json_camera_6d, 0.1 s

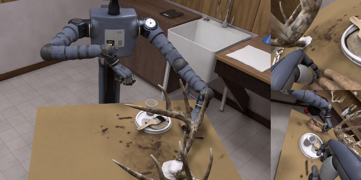R -59 -27 1764, -6 83 56, 95 23 -23, 17, tips 17 24 106, 17 69 108, 6 44 74, -10 40 66, -21 40 60. L 278 221 1709, -18 87 47, 49 -34 80, 0, tips 12 -40 124, 17 -48 125, 6 -44 64, -9 -41 57, -21 -40 52. Camera 2068, 6 -83 -56
{"right": {"position": [-0.059, -0.027, 1.764], "rotation": [0.317, -0.514, 0.797, 0.946, 0.227, -0.230], "gripper": 0.017, "thumb": [0.017, 0.024, 0.106], "index": [0.017, 0.069, 0.108], "middle": [0.006, 0.044, 0.074], "ring": [-0.010, 0.040, 0.066], "little": [-0.021, 0.040, 0.060]}, "left": {"position": [0.278, 0.221, 1.709], "rotation": [-0.853, -0.371, 0.367, 0.492, -0.335, 0.804], "gripper": 0.000, "thumb": [0.012, -0.040, 0.124], "index": [0.017, -0.048, 0.125], "middle": [0.006, -0.044, 0.064], "ring": [-0.009, -0.041, 0.057], "little": [-0.021, -0.040, 0.052]}}

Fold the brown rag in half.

{"right": {"position": [-0.059, -0.028, 1.765], "rotation": [0.317, -0.513, 0.798, 0.946, 0.227, -0.230], "gripper": 0.018, "thumb": [0.017, 0.024, 0.106], "index": [0.017, 0.069, 0.107], "middle": [0.006, 0.044, 0.074], "ring": [-0.010, 0.040, 0.066], "little": [-0.022, 0.040, 0.059]}, "left": {"position": [0.281, 0.207, 1.706], "rotation": [-0.850, -0.375, 0.370, 0.473, -0.232, 0.850], "gripper": 0.001, "thumb": [0.017, -0.059, 0.117], "index": [0.021, -0.032, 0.116], "middle": [0.006, -0.044, 0.063], "ring": [-0.010, -0.041, 0.056], "little": [-0.021, -0.041, 0.051]}}
